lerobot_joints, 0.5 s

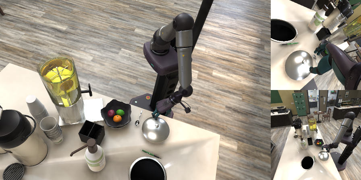R joints -75 40 4 103 -57 49 127, 266 429 202, 0 0 -100, 99 -11 0, 57, tips 15 11 125, 24 83 125, 6 83 125, -10 41 66, -21 39 60. Torso joints 905. Camera 735 869 1282, -30 -51 -81, -90 43 7
{"j1.pos": -74.9, "j2.pos": 39.8, "j3.pos": 3.7, "j4.pos": 103.3, "j5.pos": -56.5, "j6.pos": 49.1, "j7.pos": 127.3, "grip.pos": 59, "thumb_x.pos": 15.0, "thumb_y.pos": 11.0, "thumb_z.pos": 124.5, "index_x.pos": 23.6, "index_y.pos": 82.8, "index_z.pos": 125.4, "middle_x.pos": 6.4, "middle_y.pos": 82.8, "middle_z.pos": 125.4, "ring_x.pos": -9.7, "ring_y.pos": 40.5, "ring_z.pos": 66.0, "little_x.pos": -21.2, "little_y.pos": 39.4, "little_z.pos": 59.6, "t1.pos": 905.0}

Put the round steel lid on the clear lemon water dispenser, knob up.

{"j1.pos": -76.1, "j2.pos": 48.7, "j3.pos": 0.3, "j4.pos": 101.3, "j5.pos": -61.1, "j6.pos": 43.3, "j7.pos": 134.1, "grip.pos": 60, "thumb_x.pos": 15.0, "thumb_y.pos": 10.7, "thumb_z.pos": 124.5, "index_x.pos": 23.6, "index_y.pos": 83.0, "index_z.pos": 125.4, "middle_x.pos": 6.4, "middle_y.pos": 83.0, "middle_z.pos": 125.4, "ring_x.pos": -9.7, "ring_y.pos": 40.6, "ring_z.pos": 66.0, "little_x.pos": -21.0, "little_y.pos": 39.3, "little_z.pos": 59.7, "t1.pos": 905.0}
